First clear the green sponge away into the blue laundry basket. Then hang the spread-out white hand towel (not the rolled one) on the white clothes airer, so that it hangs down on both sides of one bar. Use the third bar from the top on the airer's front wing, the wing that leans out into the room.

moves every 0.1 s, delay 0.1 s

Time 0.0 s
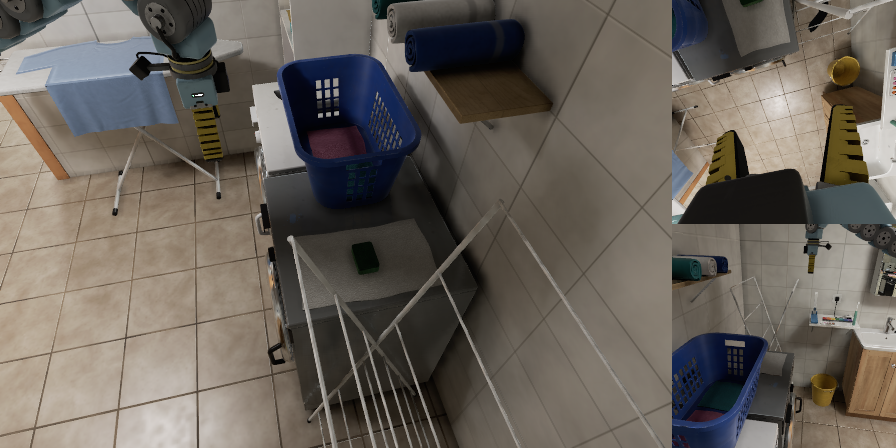C550 R443611394500600500522500402092e389554409

hold
B503500499
B510500496
B521500492
B531500487
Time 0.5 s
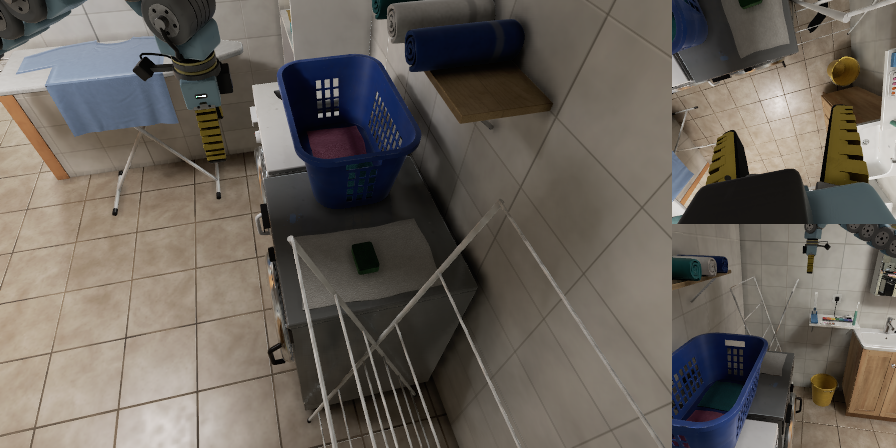C550 R447611392500600500521500402092e393554408

B540501483
B548501480
B555502478
B560504476
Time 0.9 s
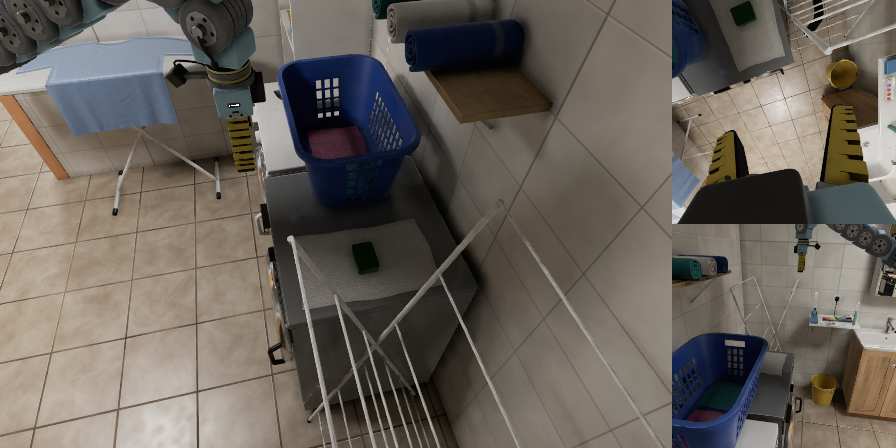C550 R463611385500600500515500401092e411554404

B563504475
B565505474
B565508473
B563509474
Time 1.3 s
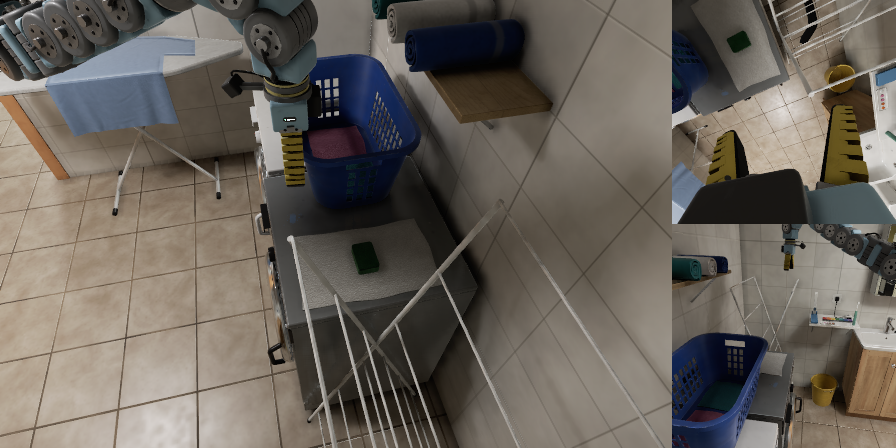C550 R486611377500600500507500400092e435554400

B560509475
B556510477
B550510479
B542508482
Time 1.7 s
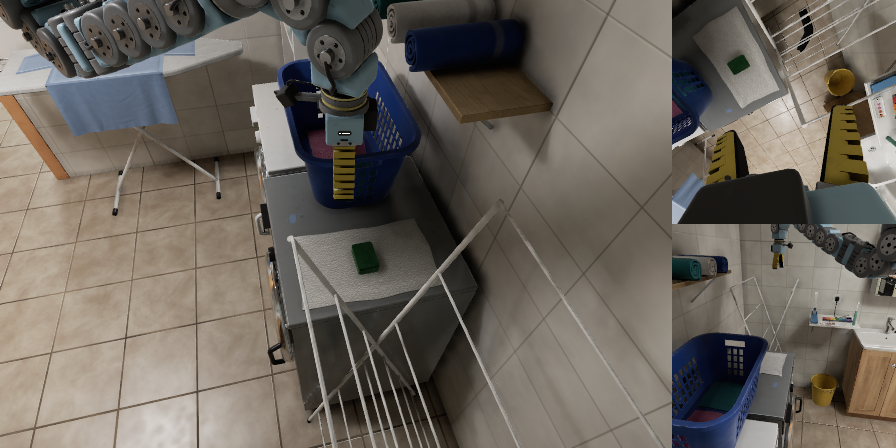C550 R504611370500600500500500400092e455554396

B533507486
B524506490
B515504494
hold
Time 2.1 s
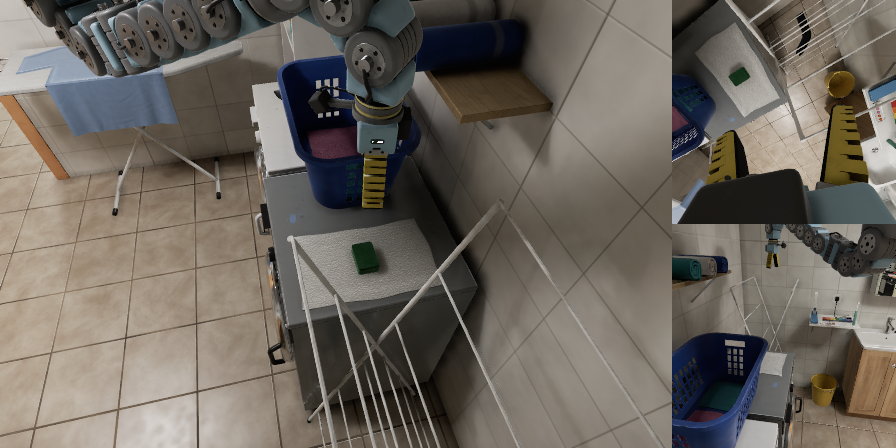C550 R513611366500600500496500400092e464554395

hold
hold
hold
hold
R505502498500500498500
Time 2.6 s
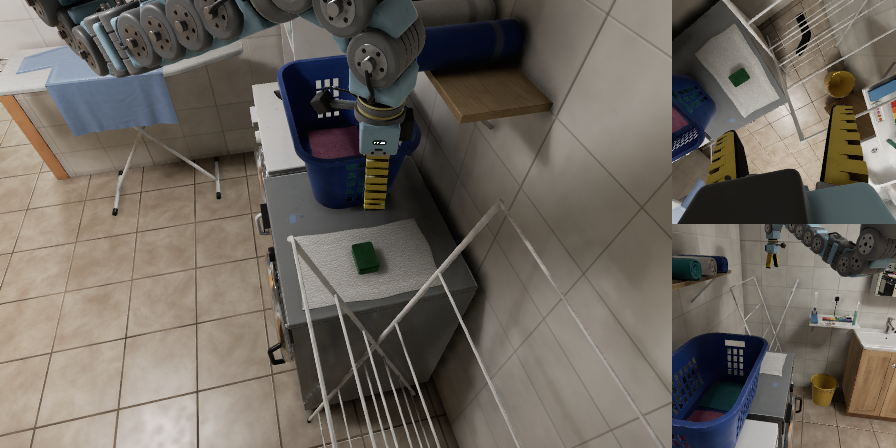C550 R513611366500600500496500400092e464554395

R510505496500500495500
R514509495500500493500
R519514493500500490500
R527516491499500485500e493540486
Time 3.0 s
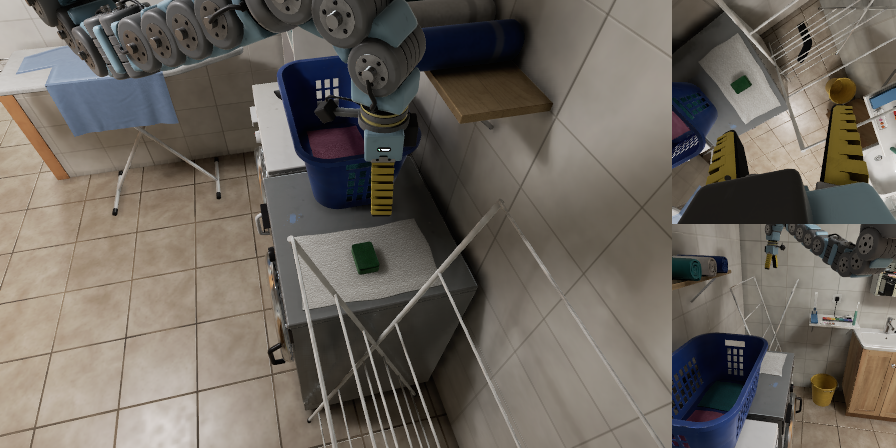C550 R518614365508600500497501400092e464561392

R531522489498501481500e488546483
R530522491498502480500
R528522494497503481500e485552492
R524523495497505482500
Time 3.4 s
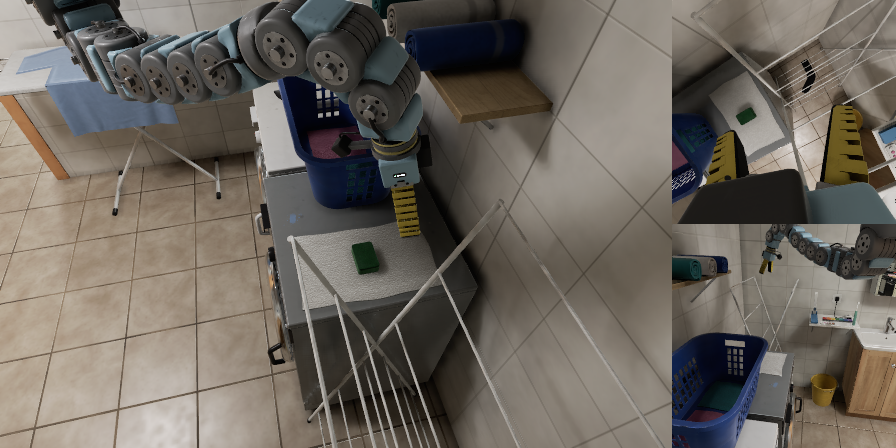C550 R531623361533594497495499400092e460579387

R521521498497505483500
R518521501497505484500
R514522500497506485500
R513524505497506486500
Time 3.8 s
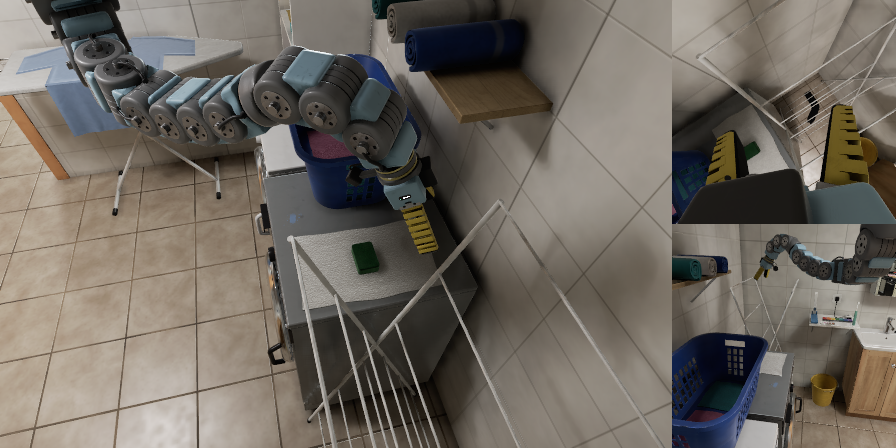C550 R539632360551586491488497401092e458596390

R510527510497506488500
R507531512497507490500
R505536517499507492500e499547537
R501539524501506496500e498540539
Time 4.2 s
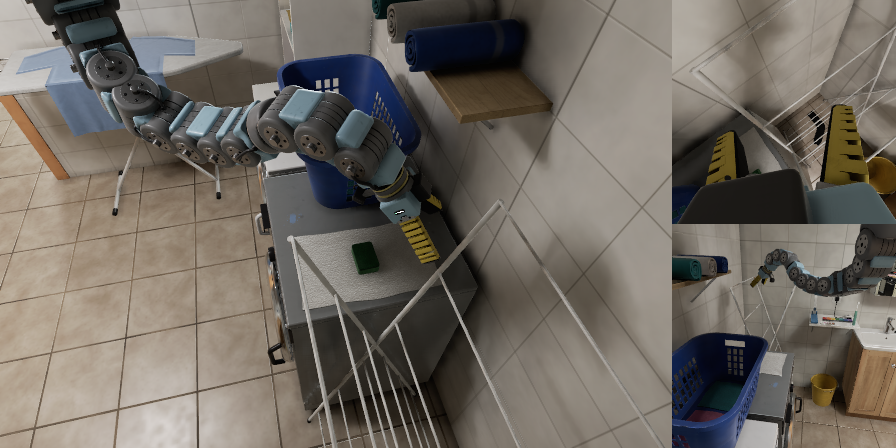C550 R544645365564574482477496403092e458623406

R497542528503504501500e499533535
R494543530505503505500e500524528
R492543530506502509500
R491542531507501512500
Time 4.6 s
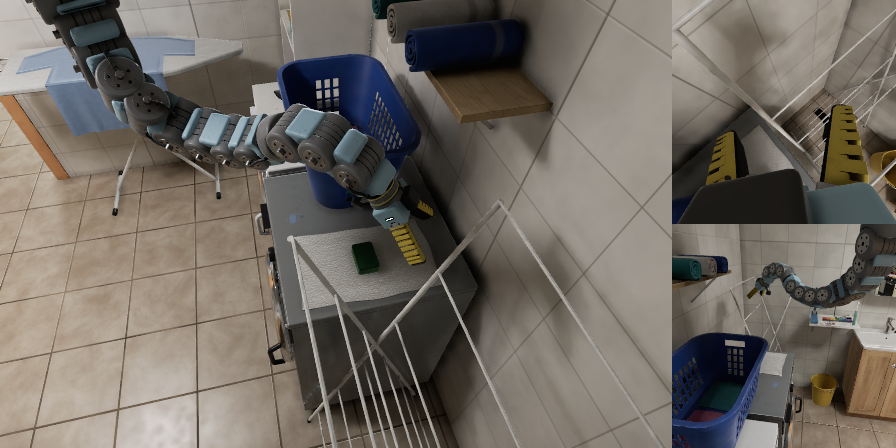C550 R542664377560578483471501404092e458635419

R491540530507501513500
R489541530507502515500
R487541530507502515500
R487540530508503515500
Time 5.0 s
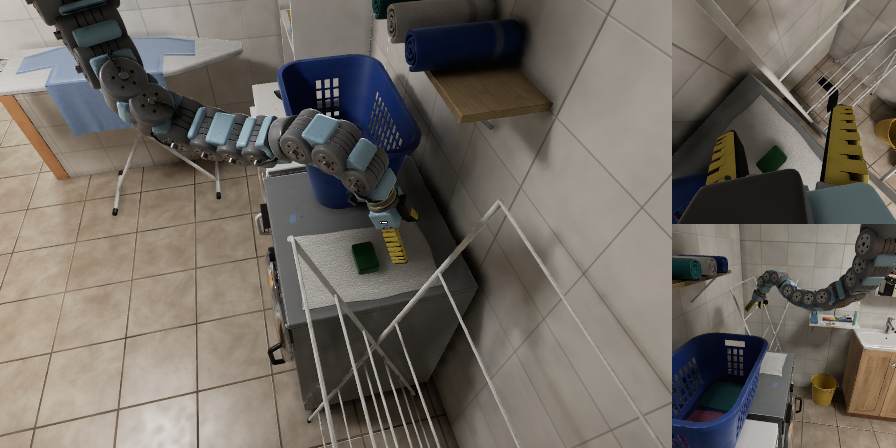C550 R537683391543590490468505405092e461638424

R486541529508507514500
R487539528508512513500
R485540528508517513500
R486537524507521511500
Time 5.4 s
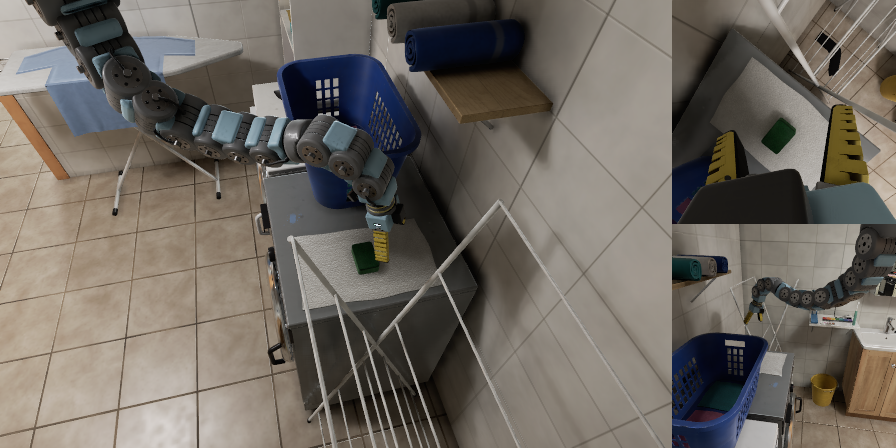C550 R532699403525597497457508410092e463640426

R487537525506522509500
R487535523505523508500
R488533521504524507500
R488532521502524506500
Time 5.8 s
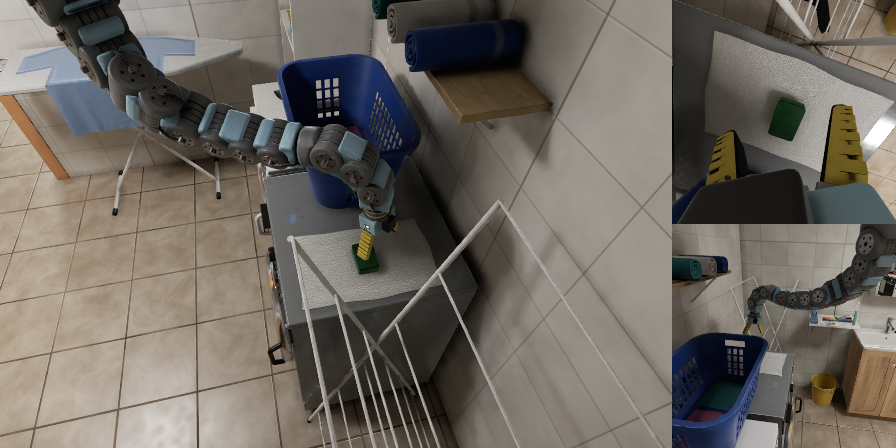C550 R525718414508600501425507434092e466646430

R489531520501524506500
R489530519501523505500
R491525516501520503500
R493518512501515501500
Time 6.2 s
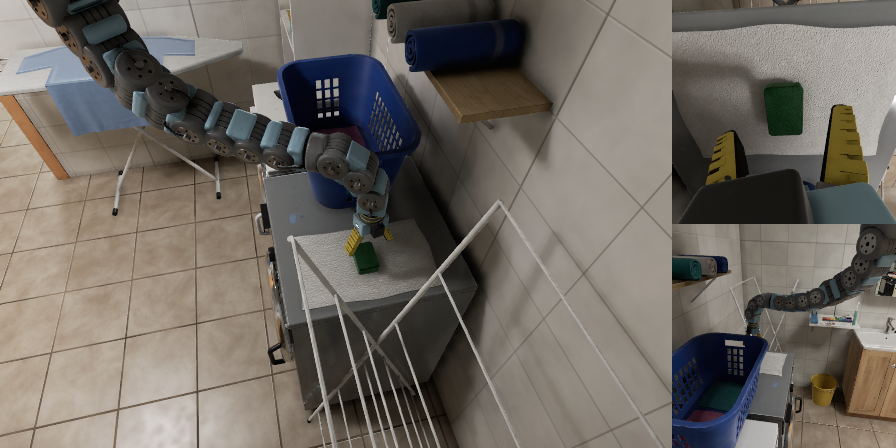C550 R520732423500600501406500465092e467651435

R496511507500509501500
hold
hold
R499500499500500500500
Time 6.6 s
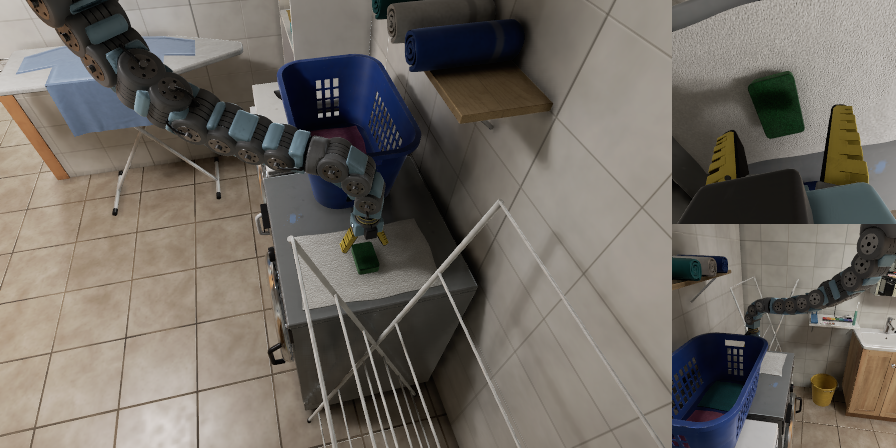C550 R519736426499600502403499476092e467653436

hold
hold
R501504501497500498500
R502509501493501496500
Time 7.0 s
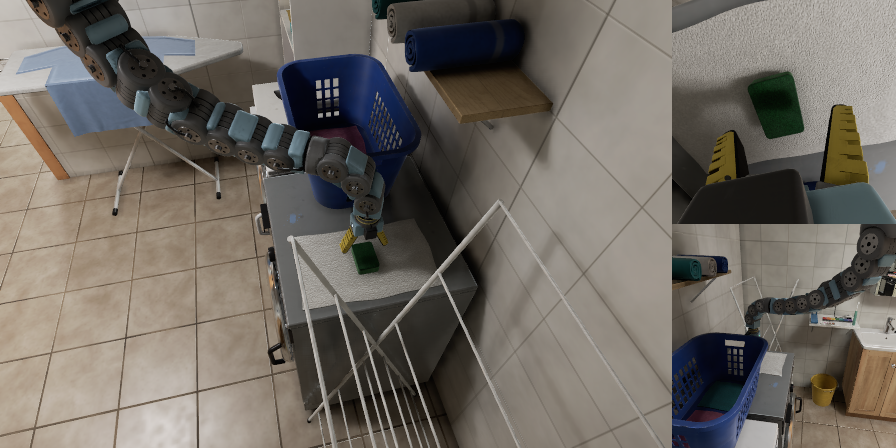C550 R519736425499600501403500476092e466654438

R501514503489501494500
R502516502486501492500
R500522504489501494500
R503524502493501495500
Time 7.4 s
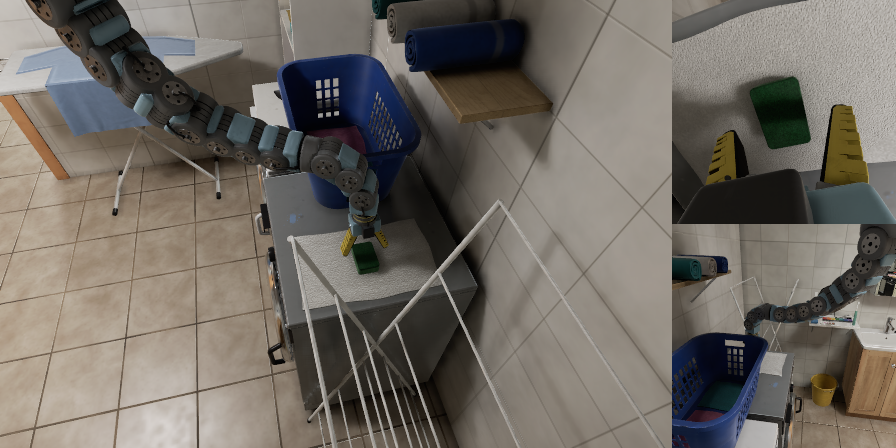C550 R519743427508599485403504478092e460664449

R502522501
R501518501
R501510500
hold
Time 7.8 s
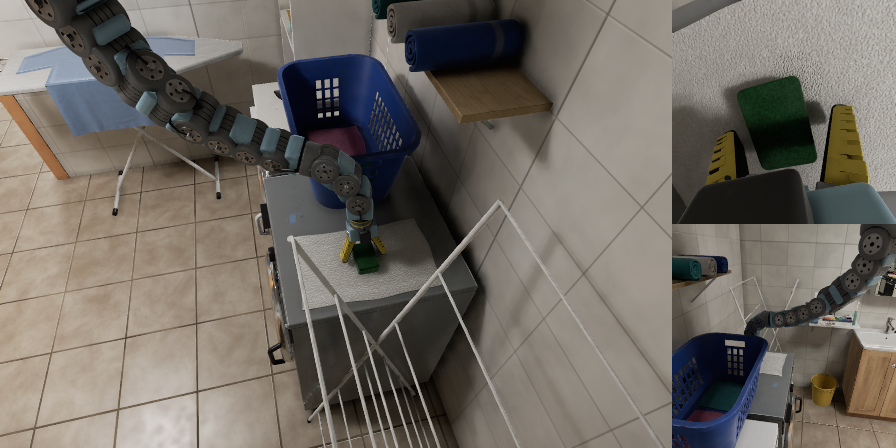C550 R520752427511598481403506478092e462665448

hold
R500500501500500500460
R500500500500500500460
R500500500500500500460
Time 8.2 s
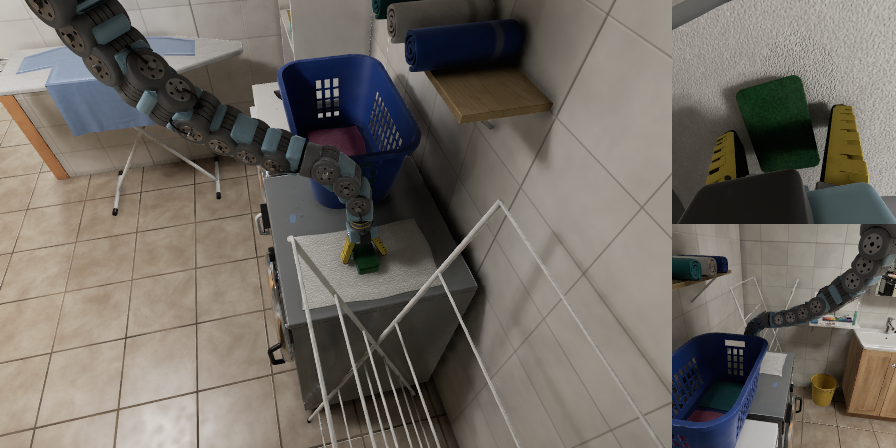C550 R520752427511598481403507478083e461665448

R499500500500500500470
hold
R500501500500500500495
hold
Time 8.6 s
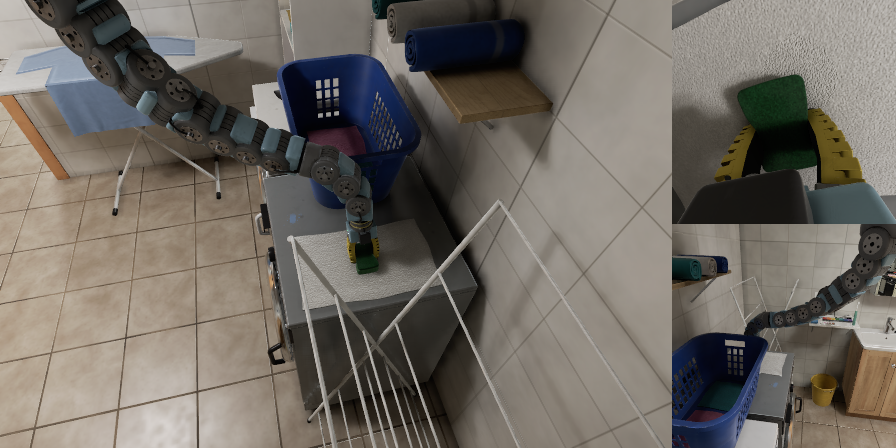C550 R520752427511598481403507478046e461666448

hold
hold
hold
R500495501503503500500
R500488501506507499500
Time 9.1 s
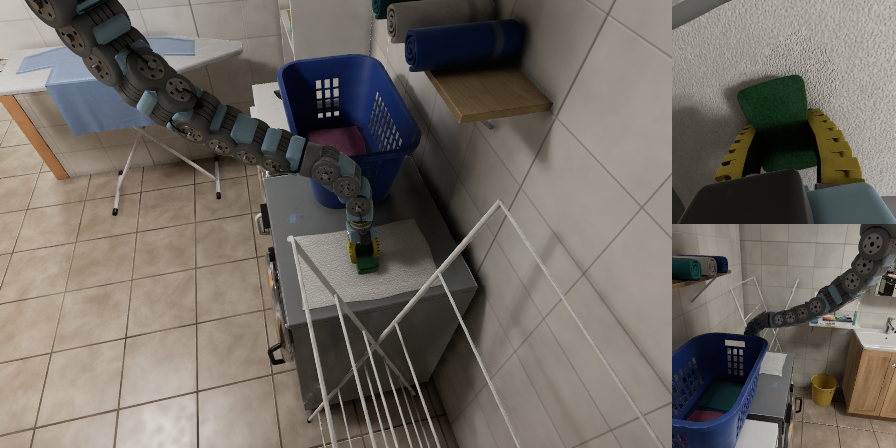C550 R520752427511598481403507479046e461665448

R502477501510511499500
R503468501514514498500
R504460501517515496500
R502457504519514495500
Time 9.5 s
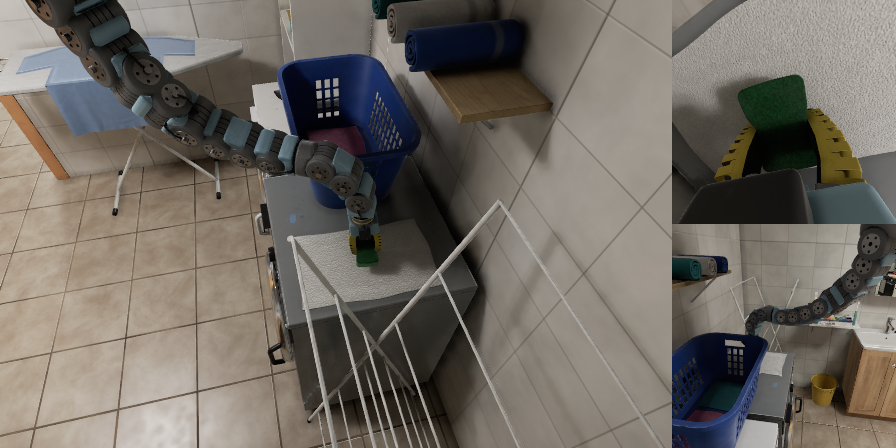C550 R521737428513599500401513501046e458663444

R503454505519512492500
R503452504517509489500
R503450507514507487500
R503450507512506485500e484494509
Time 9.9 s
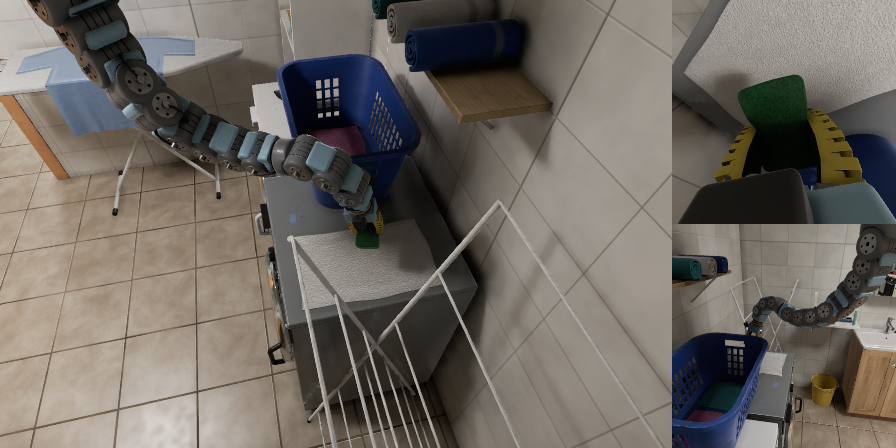C550 R522716430531593520406526521046e450661441

R504451508510506484500e484495515
R502455508508506484500
R502464506505504486500
R500477504503503490500
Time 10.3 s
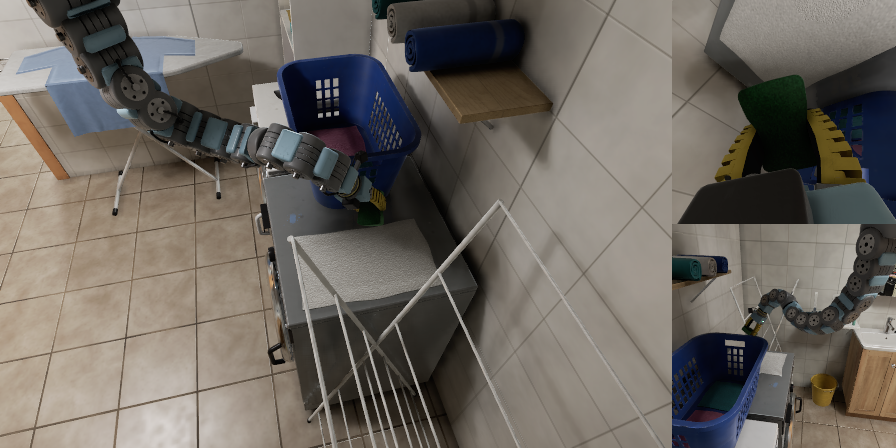C550 R522698433551582527415543531046e445660447

R501487502
R501496501501500498500
R501499499500500499500
hold
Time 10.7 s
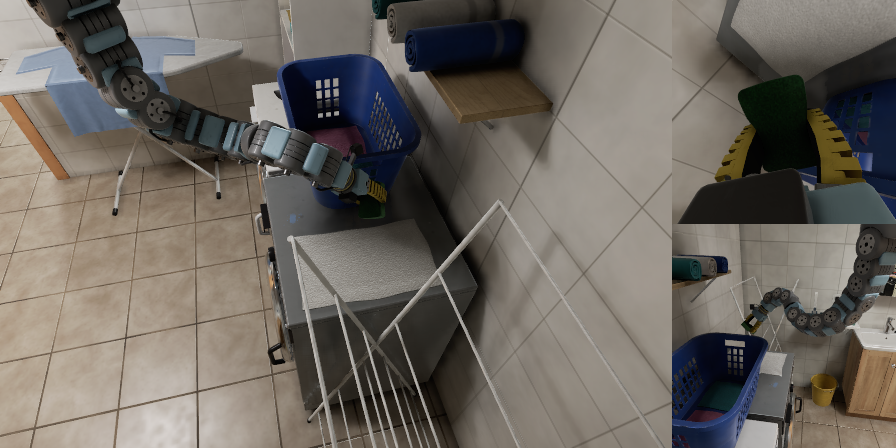C550 R522693434557577528419548534046e443660450

R500499501
R502496506498497499500
R505492513495494497500
R508484524491491494500
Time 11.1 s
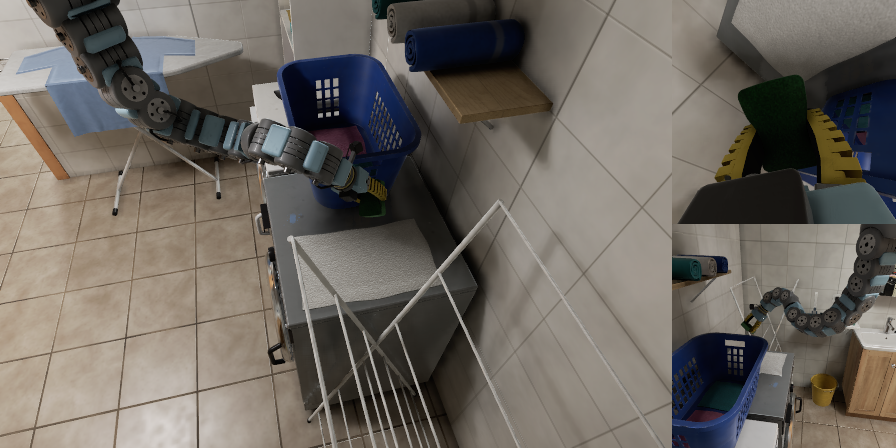C550 R523691437558577527419551528046e443660452

R510478533488488492500
R512475539487485492500
R512474540486484491500
R512473541486484491500
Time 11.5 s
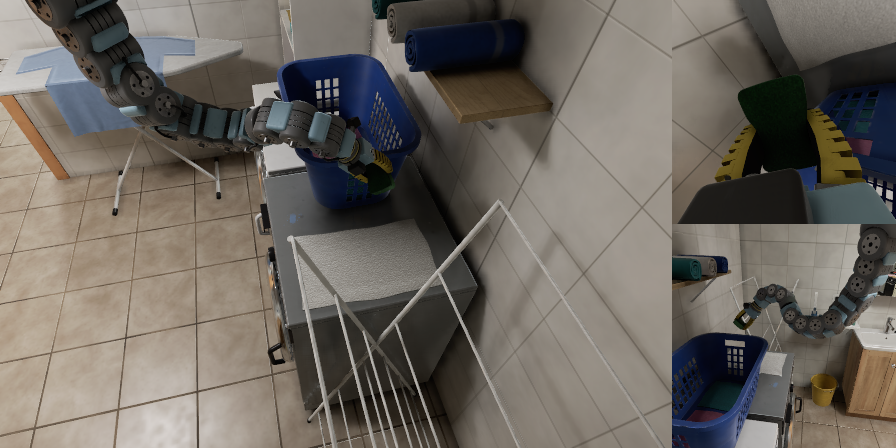C550 R528681453562574525423564499046e444658463

R510475543487485492500
R508479545487484492500
R505486548486484494500
R501496549486484496500
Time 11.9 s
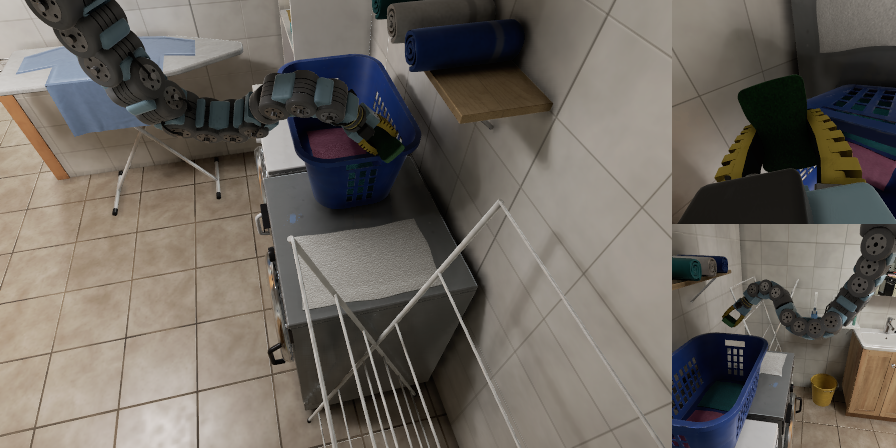C550 R531672470564573525433569471046e445656471

R498504550486483497500
R494511548486484499500
R491513548486485500500
R488518545487485501500
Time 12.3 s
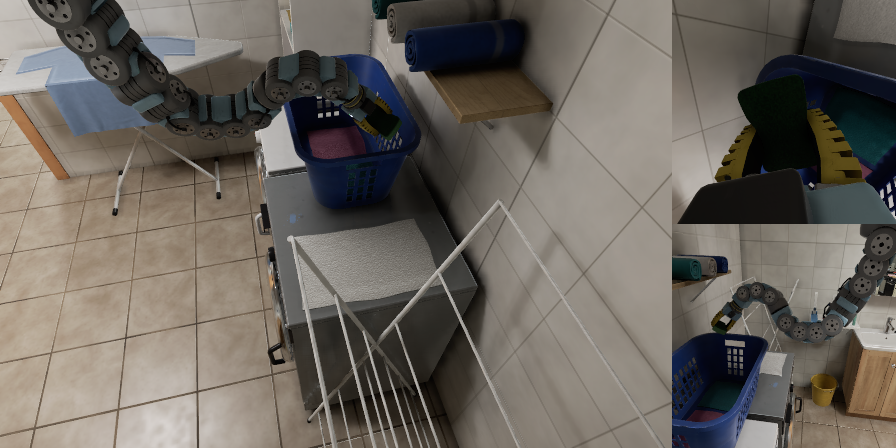C550 R529675495560577523448559438046e444657485

R485522543488486502500
R484528538489487504500
R482533535490488506500
R483538527490490508500
